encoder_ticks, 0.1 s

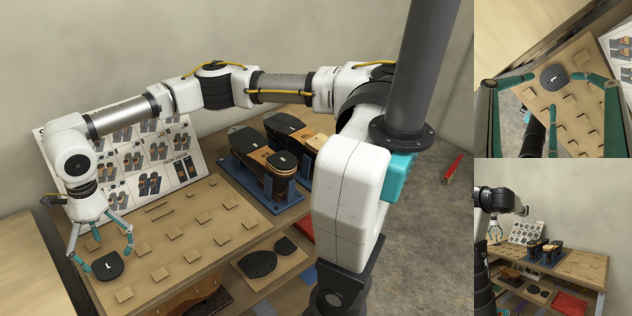R joints 82 -3 -89 66 -100 88 -27, 513 189 77, 1 0 -100, 8 -100 0, 88, tips 0 -51 199, 44 25 199, -44 25 199. Torso joints 364. Base. Camera -67 510 823, 42 -66 -62, -84 -54 0
2982,2018,1039,2793,908,3044,1745,88,0,-51,199,44,25,199,-44,25,199,364,0,0,2048

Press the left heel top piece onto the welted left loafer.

2955,2015,1022,2778,891,3016,1738,89,0,-51,199,44,25,199,-44,25,199,364,0,0,2048
